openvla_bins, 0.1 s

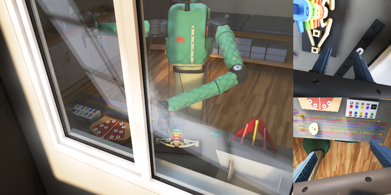R -383 -366 1970, 7 84 53, -97 -5 22, 110. L 123 235 1758, 9 83 55, -19 56 -81, 43. Base. Camera 2097, -7 -85 -53

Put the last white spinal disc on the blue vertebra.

128 128 128 128 128 128 255 126 133 128 124 149 142 101 128 128 128
